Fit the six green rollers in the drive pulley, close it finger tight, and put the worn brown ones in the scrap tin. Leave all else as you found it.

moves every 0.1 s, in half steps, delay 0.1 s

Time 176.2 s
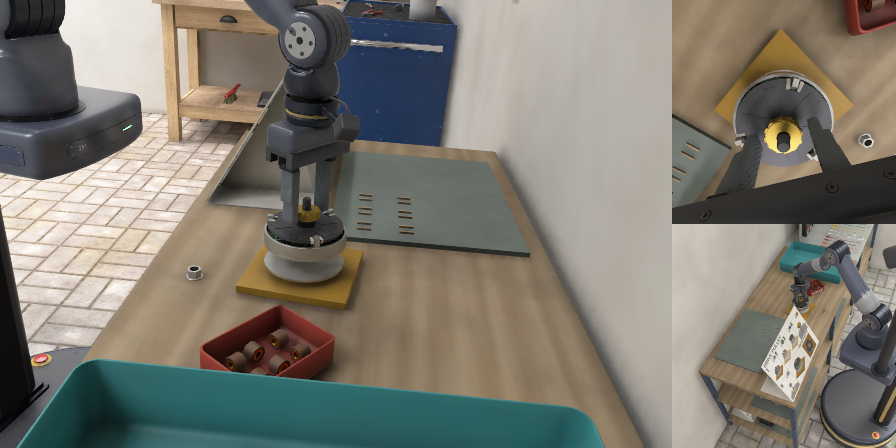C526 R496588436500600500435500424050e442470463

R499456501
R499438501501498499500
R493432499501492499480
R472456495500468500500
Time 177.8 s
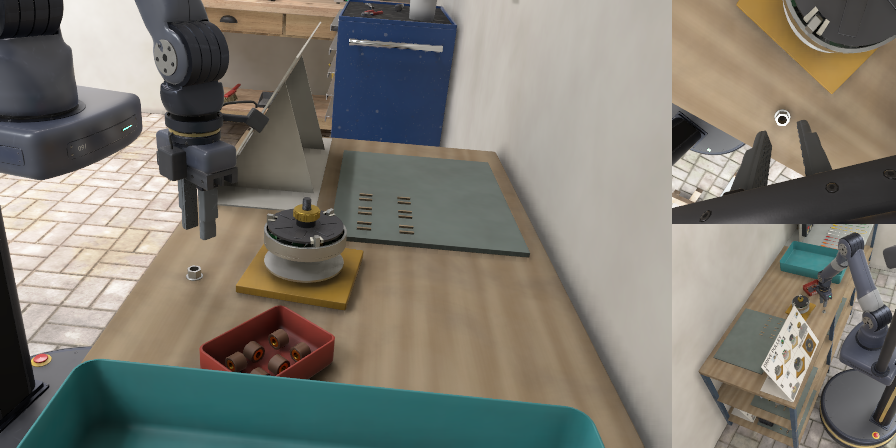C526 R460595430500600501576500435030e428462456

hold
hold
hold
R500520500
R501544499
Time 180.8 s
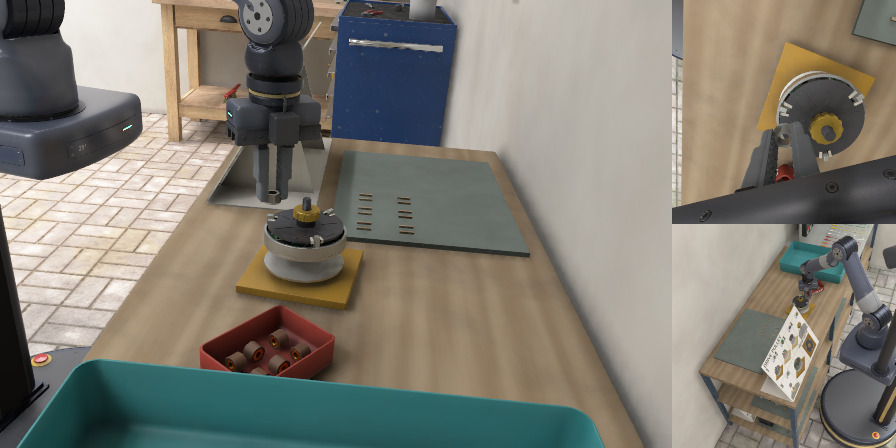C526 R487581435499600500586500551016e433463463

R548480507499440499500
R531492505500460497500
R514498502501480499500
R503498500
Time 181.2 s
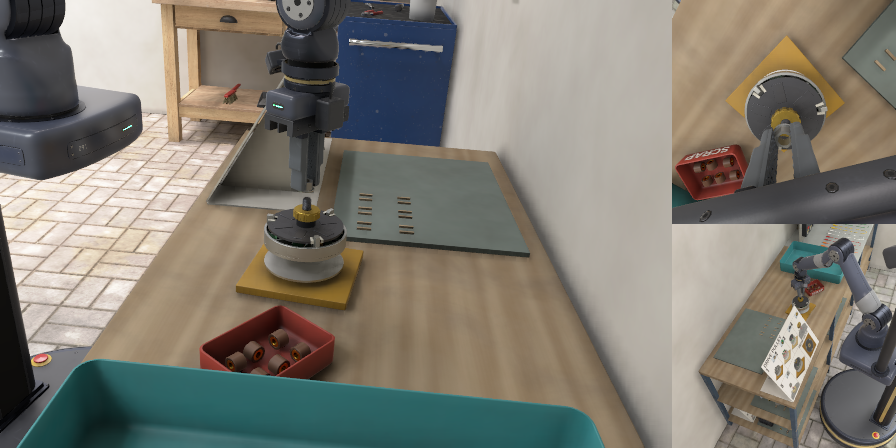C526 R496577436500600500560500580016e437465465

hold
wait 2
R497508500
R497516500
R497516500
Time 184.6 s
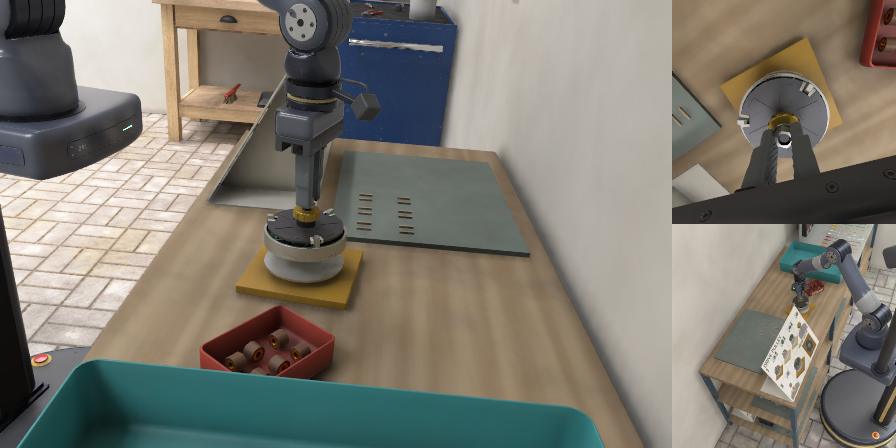C526 R497583435501600500454500411016e440468464

R496500502501612501500
R496500502501614499500
R497500503501614499500
R497500503500614500500
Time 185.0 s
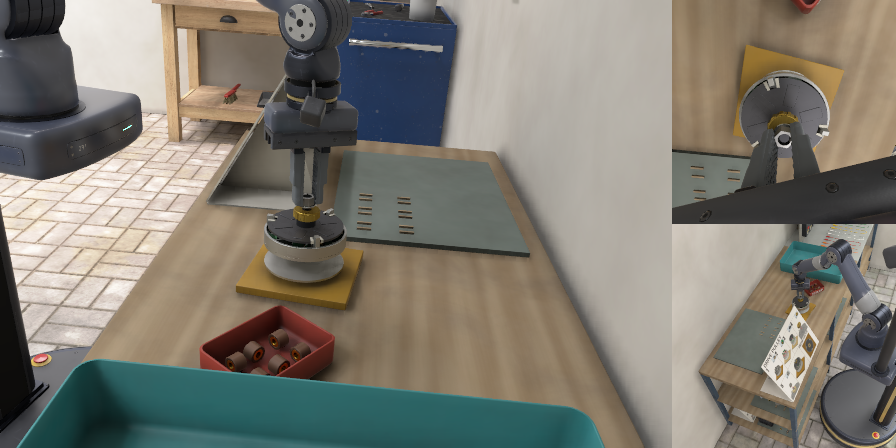C526 R497583435501600500403501476016e440468464

R497500503500614500500
R497498503501614499500
R500498503501614499500
R500498503501614499500
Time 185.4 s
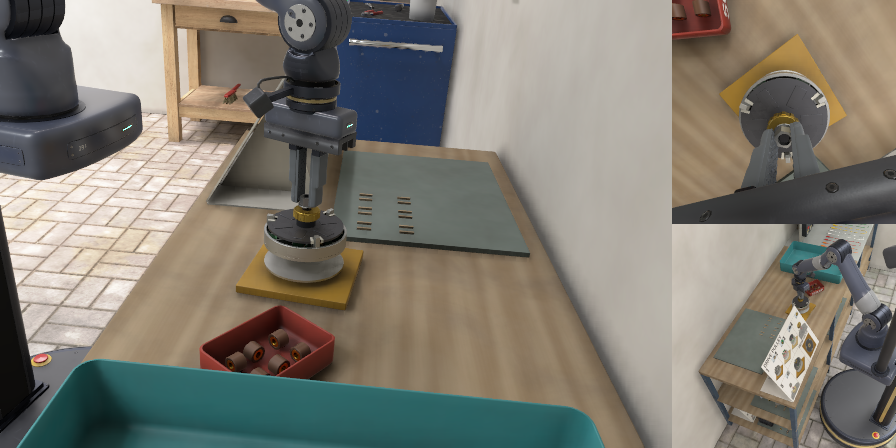C526 R496583435500600499418501558016e440468464

R500498503501612499500
R500498503501612499500
R501498501501614499500
R501498501500608500500
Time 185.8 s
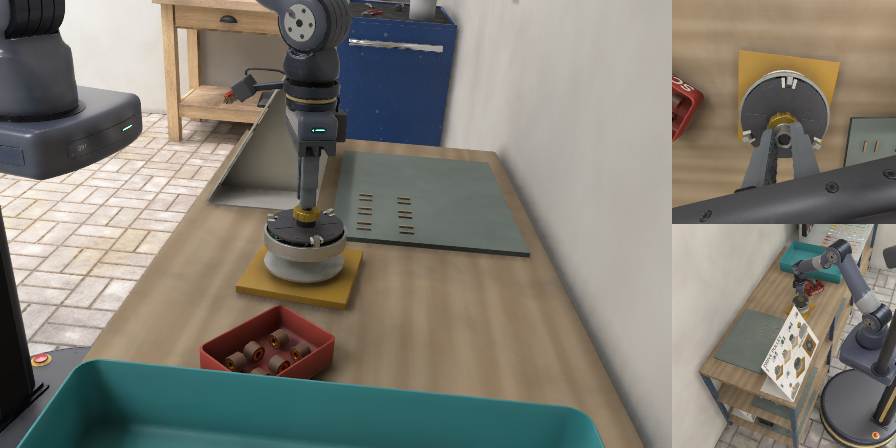C526 R496583436500600500478500598016e440468464

R501498501500568500500
hold
hold
hold
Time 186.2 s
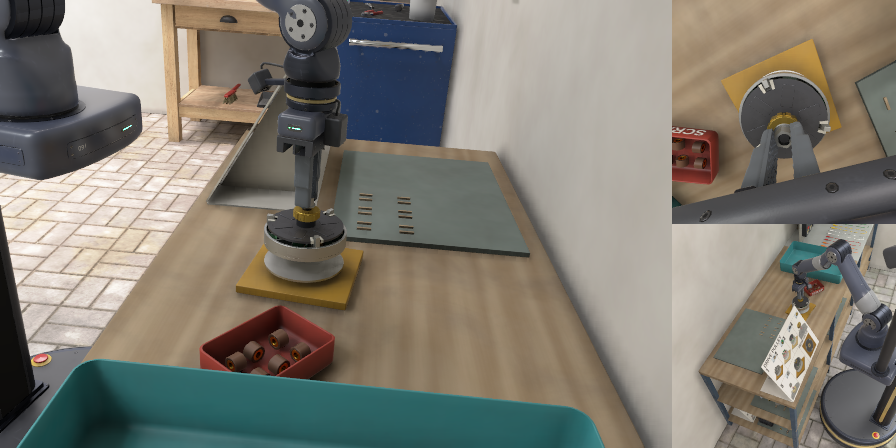C526 R496583436499600500529500596016e440468464

R500498500500500497515
R500498500500500497510
hold
R500498500
R500498500500474500500
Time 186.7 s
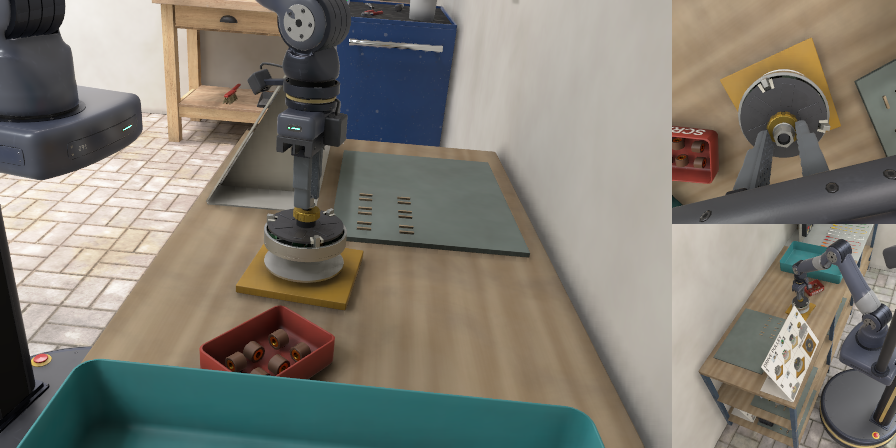C526 R497583436500600500529500596026e439468464

R499498501500426500500
R497498500500394500500
R497498500500384500500
R499498499500382500500
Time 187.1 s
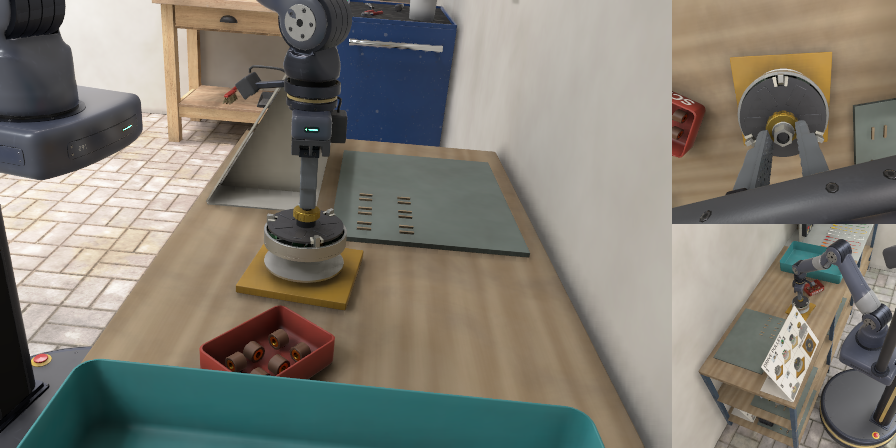C526 R497583436500600500484500599026e440468464

R497500500500384500500
R497500500500382500500
R497498500500384500500
R497498500500384500500
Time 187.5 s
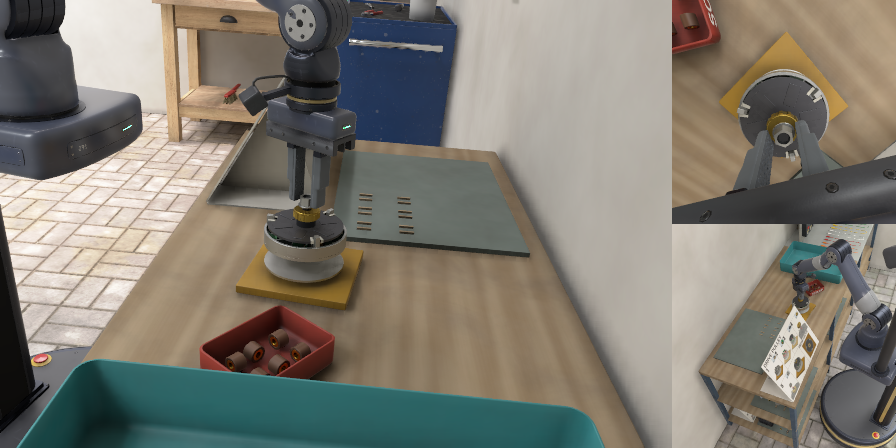C526 R496583436500600500414500551026e440468463

R497498500500384500500
R499498499500384500500
R500498500500384500500
R499500501500382500500
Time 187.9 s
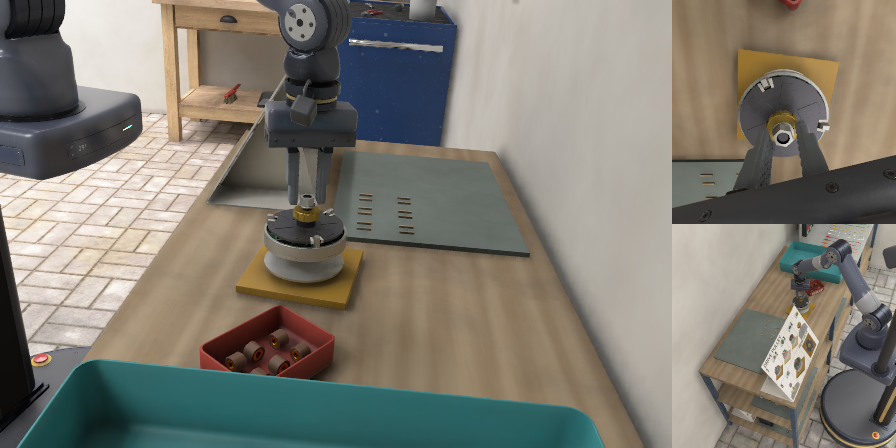C526 R496583436500600500403500478026e440468464

R499500501500384500500
R497498500500384500500
R499498499500382500500
R499498501500384500500
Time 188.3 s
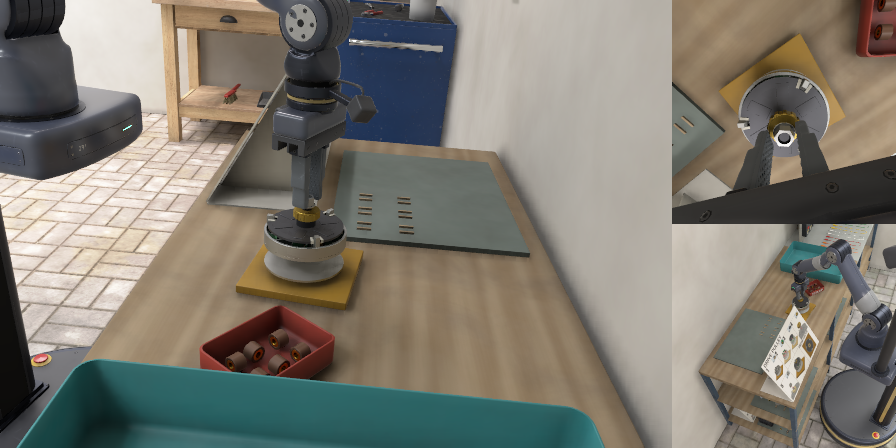C526 R497583436500600500465500406026e440468464

R499498501500384500500
R497498500500382500500
R497498500500382500500
R497498500500384500500
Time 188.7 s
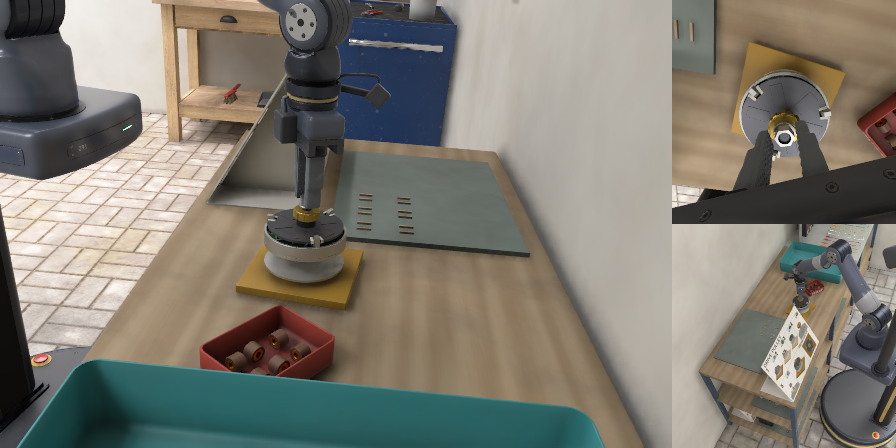C526 R497583436500600500539500408026e440468464

R497498500500384500500
R499498499500382500500
R499500499500384500500
R497500500500410500474
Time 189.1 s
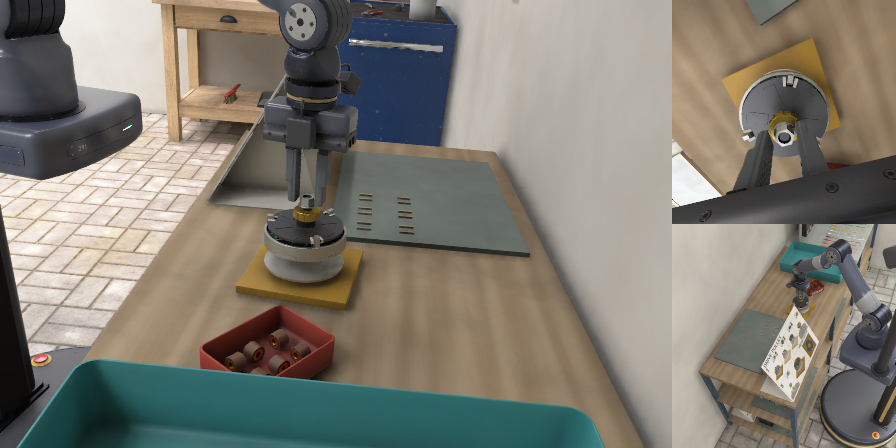C526 R497582436500600500598501482026e440468464

R499498501500456500500
R499498501
hold
hold
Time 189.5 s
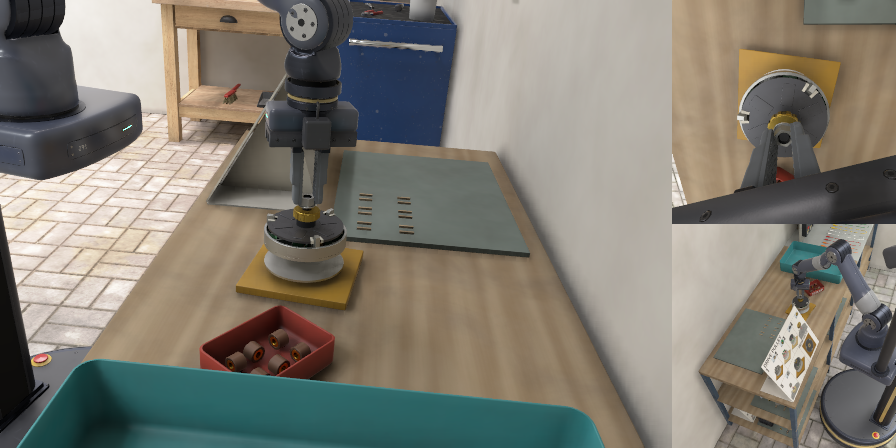C526 R497583436499600500597501523017e440468464

hold
R497500500501526499500
R497500500501572499500
R497500500500604500500
R497500500500616500500
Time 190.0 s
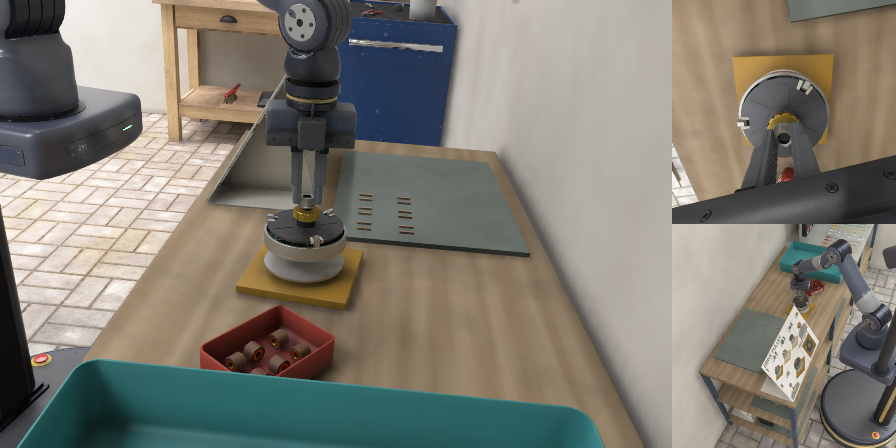C526 R497583436500600501600500498016e440468463

R497500500500618500500
R497500500500616500500
R497500500500616500500
R497500500500616500500
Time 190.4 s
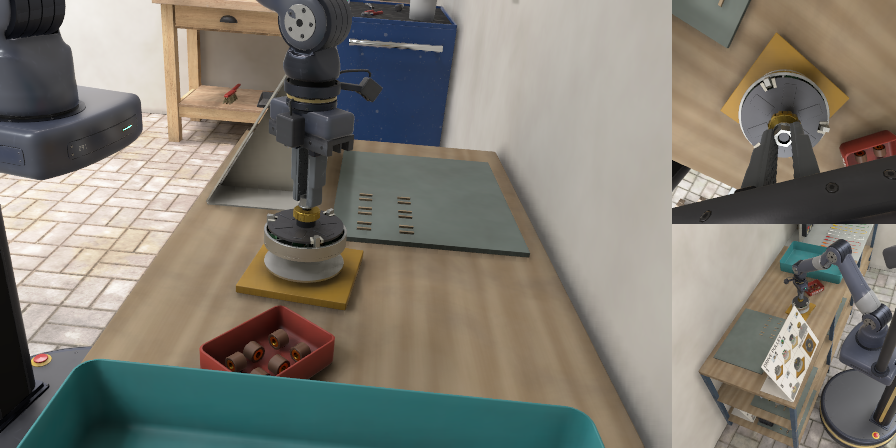C526 R497583436500600500563500423016e439468464

R497500500500616500500
R497498500500618500500
R497498500500616500500
R497498500500616500500
